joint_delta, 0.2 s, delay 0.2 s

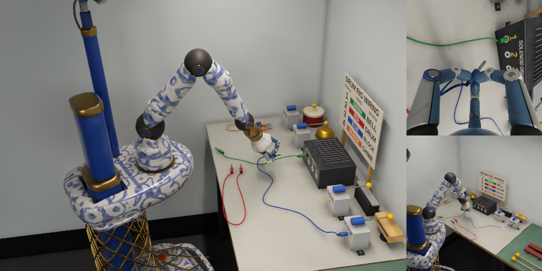R joints 48 32 22 127 -25 -7 60, 512 -183 93, 53 -4 -85, 33 -91 25, 10, tips 0 -15 132, 8 4 129, -12 8 132. Torso joints 536. Base. Camera -485 -1413 1188, 41 75 -53, 86 -51 -6

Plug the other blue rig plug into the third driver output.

R380564336492647339495490t500505497i501501501m504493496 B500500500
